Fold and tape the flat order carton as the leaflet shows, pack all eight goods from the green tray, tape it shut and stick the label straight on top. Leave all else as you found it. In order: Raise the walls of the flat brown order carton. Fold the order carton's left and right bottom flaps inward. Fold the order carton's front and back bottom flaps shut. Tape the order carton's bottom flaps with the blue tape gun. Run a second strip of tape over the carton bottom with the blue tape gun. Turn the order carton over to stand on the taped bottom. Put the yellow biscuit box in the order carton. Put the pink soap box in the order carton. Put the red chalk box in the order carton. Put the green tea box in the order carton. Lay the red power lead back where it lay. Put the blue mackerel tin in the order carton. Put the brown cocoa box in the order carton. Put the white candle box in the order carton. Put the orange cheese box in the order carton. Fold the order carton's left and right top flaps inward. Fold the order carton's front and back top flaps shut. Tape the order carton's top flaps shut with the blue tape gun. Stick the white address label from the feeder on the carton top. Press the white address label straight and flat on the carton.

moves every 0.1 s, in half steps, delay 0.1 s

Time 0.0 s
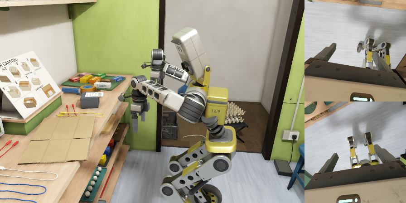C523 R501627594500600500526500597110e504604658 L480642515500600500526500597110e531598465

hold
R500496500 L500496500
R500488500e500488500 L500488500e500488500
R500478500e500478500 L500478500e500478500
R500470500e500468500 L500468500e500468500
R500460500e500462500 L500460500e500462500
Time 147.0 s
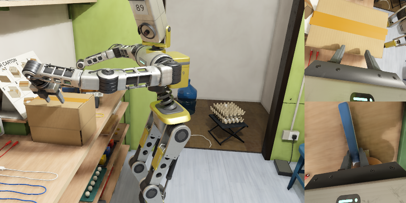C523 R356664688476597504513500599022e438587689 L385612516511582556598498483060e450577486

R502502501
R502502501
R502506501
hold
R500498500
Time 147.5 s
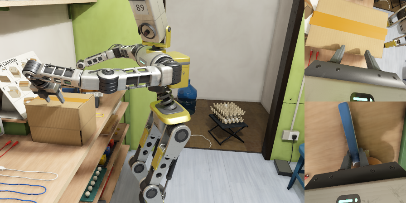C523 R356665687475597503513500599022e438587688 L385611516511582556598499483060e450577486

hold
hold
hold
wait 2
R502500501500500500528
hold
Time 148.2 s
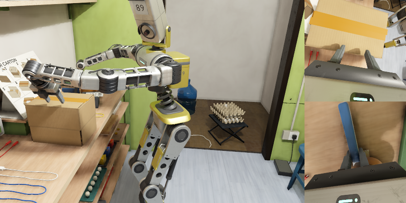C523 R356665687476597504513500599023e438587688 L385612516511582556598498483060e450577486

hold
hold
hold
hold
R503490499
R507468500
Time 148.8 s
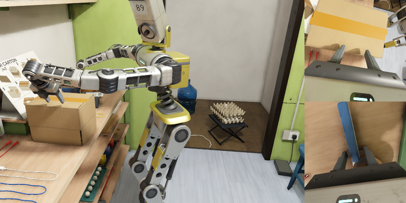C523 R356665688476597504513500599050e438587688 L385612516511582556598498483060e450577486

R512448500
R514440499
R518442497
R517440494500498500500
R515450495
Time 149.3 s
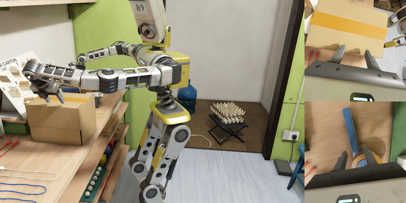C523 R359652687475597504513499599050e443582692 L385612516511582556598498483060e450577486

R506476497
hold
hold
hold
hold
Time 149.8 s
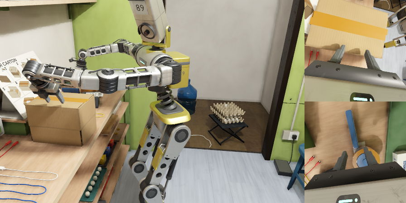C523 R361645686475597503512499599050e445580693 L385612516511582556598498483060e450577486

hold
R503500499
R504500500
hold
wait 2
R503470479497492505540
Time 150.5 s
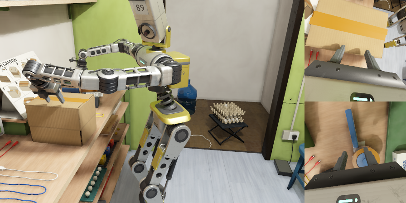C523 R362645686475597503512499599050e446580694 L385612516511582556598498483060e450577486

R505442455493482508500
R505432436491476511500
R503438423489472515500
R506450418489470515500
R508464417489470512500
